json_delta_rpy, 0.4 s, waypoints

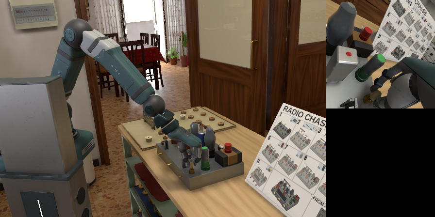R -35 -533 909, -1 0 -100, -19 -98 1, 0, tips 7 38 124, 26 54 125, 6 45 69. Base. Camera -944 -661 1422, 92 21 -32, 20 -98 -8

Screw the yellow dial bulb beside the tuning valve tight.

{"arm": {"position": {"x": 0.1, "y": 0.8, "z": 0.0}, "thumb": {"thumb_x": 10.0, "thumb_y": 4.9, "thumb_z": -1.6}, "index": {"index_x": -5.5, "index_y": -5.6, "index_z": -2.8}, "middle": {"middle_x": 0.0, "middle_y": 0.0, "middle_z": 0.1}}}
